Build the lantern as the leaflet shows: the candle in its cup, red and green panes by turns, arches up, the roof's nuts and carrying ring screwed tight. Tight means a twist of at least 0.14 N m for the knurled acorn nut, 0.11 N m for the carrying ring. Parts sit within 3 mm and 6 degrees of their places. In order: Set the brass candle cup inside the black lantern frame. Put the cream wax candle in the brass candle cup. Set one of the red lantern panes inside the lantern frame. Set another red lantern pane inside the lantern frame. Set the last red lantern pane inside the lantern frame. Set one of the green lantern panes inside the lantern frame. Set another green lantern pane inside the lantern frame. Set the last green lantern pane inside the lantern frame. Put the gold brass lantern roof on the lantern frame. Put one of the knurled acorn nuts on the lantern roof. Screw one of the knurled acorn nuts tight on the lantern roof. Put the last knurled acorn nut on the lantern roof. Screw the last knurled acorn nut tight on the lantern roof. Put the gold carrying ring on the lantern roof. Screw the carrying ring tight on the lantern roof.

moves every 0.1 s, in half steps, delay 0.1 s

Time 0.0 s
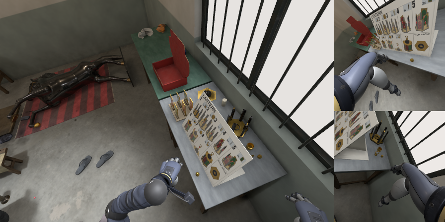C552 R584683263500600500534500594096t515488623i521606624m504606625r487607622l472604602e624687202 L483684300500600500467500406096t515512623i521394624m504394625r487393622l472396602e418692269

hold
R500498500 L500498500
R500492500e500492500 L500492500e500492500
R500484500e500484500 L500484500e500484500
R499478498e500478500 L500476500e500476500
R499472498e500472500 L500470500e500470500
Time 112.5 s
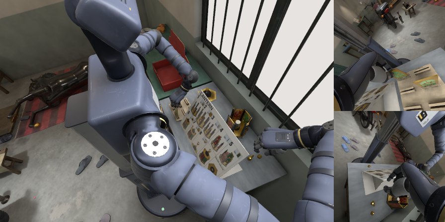C552 R567655311496600506407494536007t515531625i516562625m506543574r490540566l479539560e544606243 L485701415494600496589507545000t515460624i517447626m507457572r490460564l479461558e463618473

L498396500502486500500m500500497r500500497l501500498e472450519
L500392500502484502500m500500497r500500497l500500498
L502390500500482502500
L502388498500480500500t502488496m500500497r500499497l500500498
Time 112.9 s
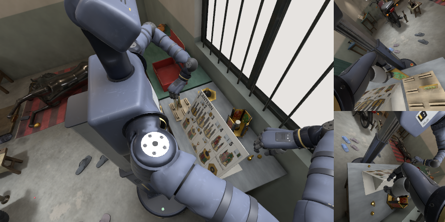C552 R567655311496600506407494536007t515531625i516562625m506543574r490540566l479539560e544606243 L485680415495600497585506553000t515459624i517447626m507457568r490460561l479461555e457608477

L502390498500478500500
L507394495500476500500m500500497r500499498l500499498
L519396487500476502500
L533400478500476502500e514470503
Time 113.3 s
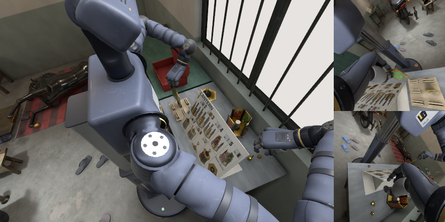C552 R567655311496600506407494536007t515531625i516562625m506543574r490540566l479539560e544606243 L486657415496600496575505566000t515460624i517447626m507457565r491459558l479460553e449600479

L553412470500474500500m500499499r499499499l500499499e539472498
L569424461500474500500
L584442458500474502500
L593458455498474500500m500499499r500499499l500499499
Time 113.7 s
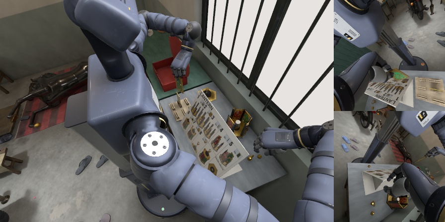C552 R566655311496600506407494536007t515531625i516562625m506543574r490540566l479539560e544606243 L496638409497600496562505578000t515459624i517447626m507456564r490459557l478459552e457594478

L597474452498474498500
L600484451500474498500e583488474
L600492451500476500500
L598498450500476498500
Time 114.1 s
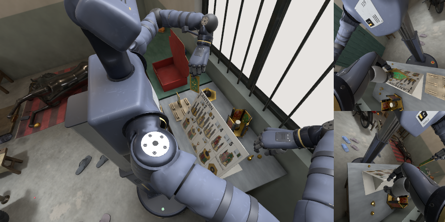C552 R567655311496600506407494536007t515531625i516562625m506543574r490540566l479539560e544606243 L516631399497600495546506589000t515459624i517447626m507455563r490458556l478458551e475593474

L596502448500476498500
L596502448500476498500
L596500448500478498500e571494451
L598504448500480498500e570492447
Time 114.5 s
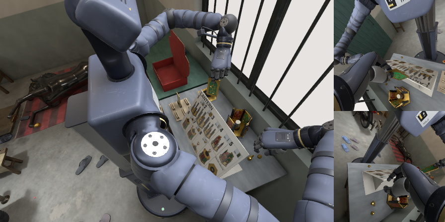C552 R567655311496600506407494536007t515531625i516562625m506543574r490540566l479539560e544606243 L537631388498600495530506595000t515459624i517447626m507455563r490458556l478458551e491592465

L598514450500482498500e566500444
L597530454501482496500e558508442
L590550459500484498500e555518440
L581568463500486498500e549530440
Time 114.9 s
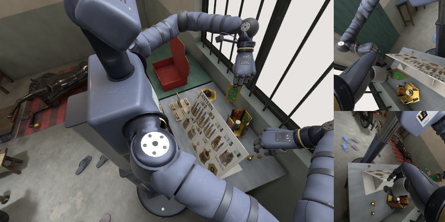C552 R567655311496600506407494536007t515531625i516562625m506543574r490540566l479539560e544606243 L557634377499600495517505598000t515459624i517447626m507455563r490458556l478458551e505592453

L563588470500490498500e537542448
L547600477501492496500e522548462
L530604484501494496500e515554468
L516600491500496498500e507550477
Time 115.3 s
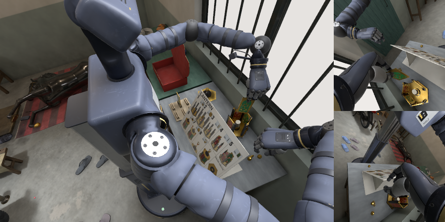C552 R567655311496600506407494536007t515531625i516562625m506543574r490540566l479539560e544606243 L572651370499600495509505600000t515459624i517447626m507455563r490458556l478458551e513600441

L507580497
L502556502
L500528502
L498510502
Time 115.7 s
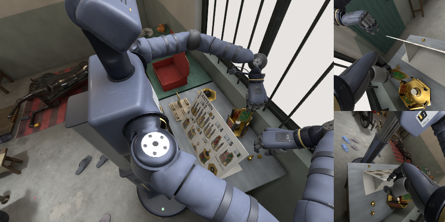C552 R567655311496600506407494536007t515531625i516562625m506543574r490540566l479539560e544606243 L574668369500600495507505600000t515459624i517447626m507455563r490458556l478458551e514609437

hold
Lt503488496r500499500
hold
hold
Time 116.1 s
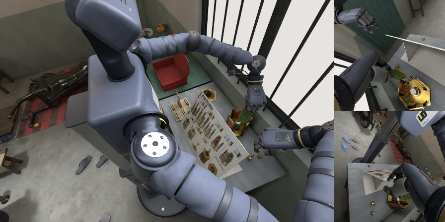C552 R567655311496600506407494536007t515531625i516562625m506543574r490540566l479539560e544606243 L574669369500600495507505600000t515459624i517447626m507455563r490458556l478458551e514610437

L500510502496496499500
L499522504494490499500
L497526504496492501500
L497522504498496502500
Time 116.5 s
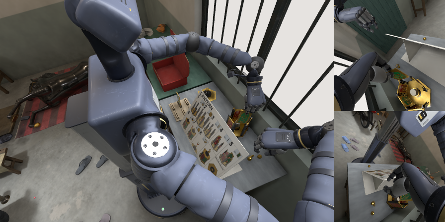C552 R567655311496600506407494536007t515531625i516562625m506543574r490540566l479539560e544606243 L574671369501600493503507600000t515460624i517447626m507455563r490457556l478458551e513612438

L498520502498498500500
L500518500
hold
L498512502
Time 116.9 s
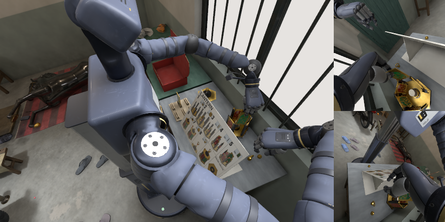C552 R567655311496600506407494536007t515531625i516562625m506543574r490540566l479539560e544606243 L574675369501600491501509600000t515459624i517447626m507455563r490457556l478458551e512614439

hold
hold
hold
L498488502
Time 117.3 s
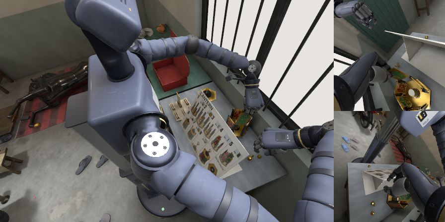C552 R567655311496600506407494536007t515531625i516562625m506543574r490540566l479539560e544606243 L574676369501600492501508600000t515457624i517448626m507455563r490457556l478458551e512615438

L498474500
L500464500e503476507
L500468500e503476505
L500480500
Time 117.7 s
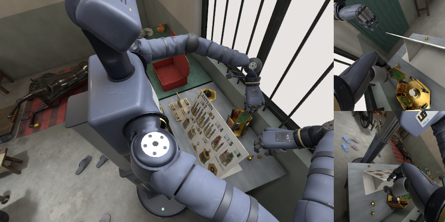C552 R567655311496600506407494536007t515531625i516562625m506543574r490540566l479539560e544606243 L574672369501600492501508600000t516457624i517448626m507455563r490457556l478458551e512612439

L498494500
hold
hold
hold
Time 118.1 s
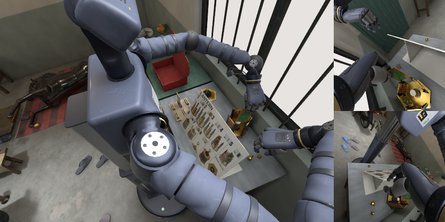C552 R567655311496600506407494536007t515531625i516562625m506543574r490540566l479539560e544606243 L574669369501600492501508600000t515459624i517447626m507455563r490457556l478458551e512610440

L500514502497502495500
L498530502493502493500
L498534502493502493500
L500526502
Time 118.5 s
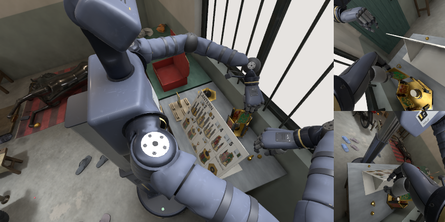C552 R567655311496600506407494536007t515531625i516562625m506543574r490540566l479539560e544606243 L574672369503599490503510599000t515459624i517446626m507455563r490457556l478458551e511613440

L500522500498500498500
L498520498
L498512498
hold
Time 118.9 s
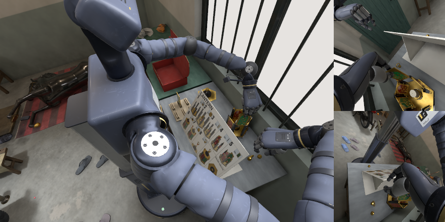C552 R567655311496600506407494536007t515531625i516562625m506543574r490540566l479539560e544606243 L573678369505599488503512599000t515459624i517446626m507455563r490457556l478458551e510617440

hold
L498518502t504490496i502513495
L498538500
L498554500500502500500e501526484
